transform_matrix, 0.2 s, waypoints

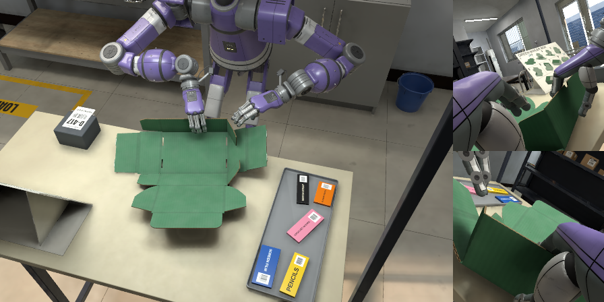R 443 12 899, 16 21 -96, 92 33 22, 21, tips 15 28 124, 21 64 125, 4 64 125, -13 63 121. L 407 156 947, 19 -54 -82, -73 48 -49, 84, tips 15 3 125, 21 -95 127, 4 -95 125, -12 -95 121. Base. Camera 1414 398 1916, -64 -20 -74, -28 96 -2
right matrix: -0.363 0.918 0.161 0.443 0.922 0.328 0.208 0.012 0.138 0.223 -0.965 0.899; gripper: 0.021; thumb: 0.015 0.028 0.124; index: 0.021 0.064 0.125; middle: 0.004 0.064 0.125; ring: -0.013 0.063 0.121
left matrix: -0.656 -0.729 0.195 0.407 -0.693 0.481 -0.537 0.156 0.298 -0.487 -0.821 0.947; gripper: 0.084; thumb: 0.015 0.003 0.125; index: 0.021 -0.095 0.127; middle: 0.004 -0.095 0.125; ring: -0.012 -0.095 0.121
base: 0.000 0.000 0.000

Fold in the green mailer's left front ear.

right matrix: -0.356 0.930 0.089 0.446 0.896 0.313 0.314 -0.006 0.264 0.191 -0.945 0.899; gripper: 0.030; thumb: 0.015 0.022 0.124; index: 0.021 0.070 0.125; middle: 0.004 0.070 0.125; ring: -0.013 0.070 0.122
left matrix: -0.603 -0.765 0.225 0.426 -0.739 0.429 -0.520 0.128 0.302 -0.479 -0.824 0.943; gripper: 0.078; thumb: 0.015 -0.006 0.126; index: 0.021 -0.097 0.127; middle: 0.004 -0.092 0.125; ring: -0.012 -0.094 0.121
